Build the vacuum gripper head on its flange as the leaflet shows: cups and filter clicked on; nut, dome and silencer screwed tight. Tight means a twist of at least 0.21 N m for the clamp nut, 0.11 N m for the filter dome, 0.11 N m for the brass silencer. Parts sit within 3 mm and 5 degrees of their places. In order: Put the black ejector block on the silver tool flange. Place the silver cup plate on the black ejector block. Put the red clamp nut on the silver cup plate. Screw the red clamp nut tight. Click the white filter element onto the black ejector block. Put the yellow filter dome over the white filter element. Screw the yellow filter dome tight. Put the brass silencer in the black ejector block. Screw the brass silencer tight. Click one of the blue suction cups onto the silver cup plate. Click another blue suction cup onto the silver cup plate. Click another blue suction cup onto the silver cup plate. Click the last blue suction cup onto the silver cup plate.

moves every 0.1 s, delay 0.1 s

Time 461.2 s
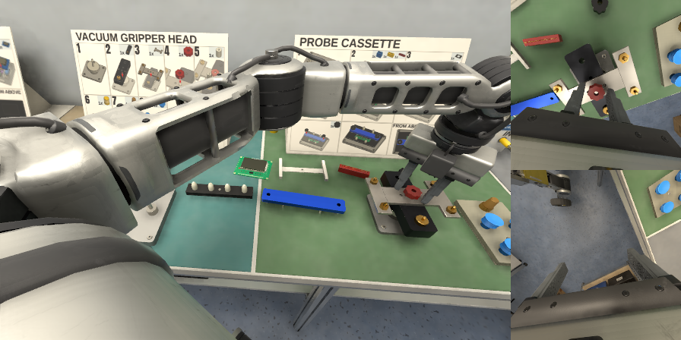C545 R621558241500600500540500592110e602490172 L580587323500600500579500439039e507535326 E536546

L500500500500444500500
L500500500500444500500
L500500500500446500500
L500500500500459500500
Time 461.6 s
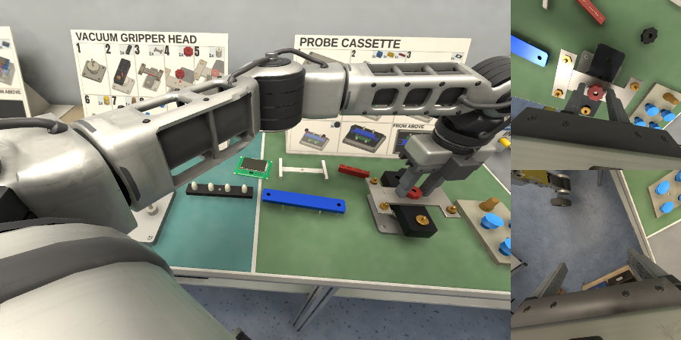C545 R621557241500600500540500592110e602490172 L580587323500600500599500517039e507536326 E536546

L500500500500474500500
L500500500500487500500
hold
hold
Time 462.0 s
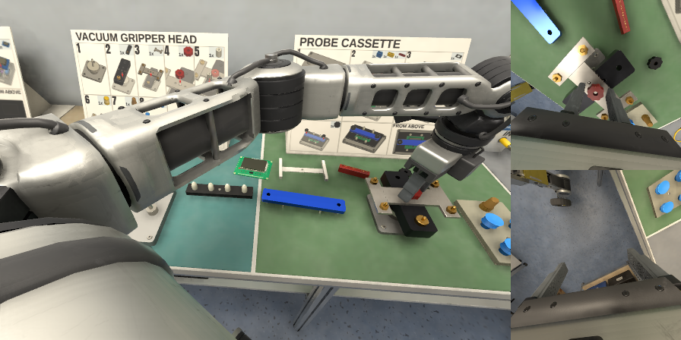C545 R621557241500600500540500592110e602490172 L580587323500600500587500549039e507536326 E536546

L500500500500500500461
hold
hold
L500500500
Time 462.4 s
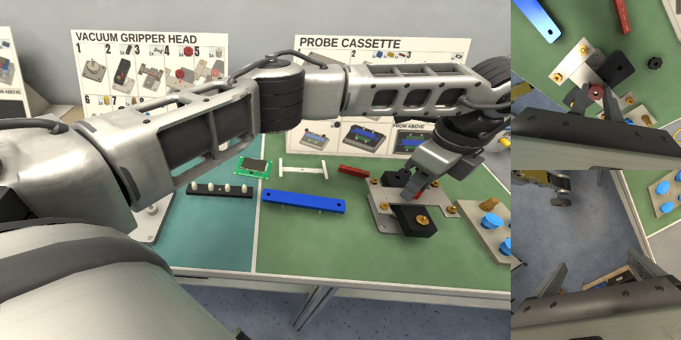C545 R621557241500600500540500592110e602490172 L579587323500600500587500549027e507536326 E536546

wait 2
L500500500500509500500
L500500500500519500500
L500500500500534500500
L500500500500548500500
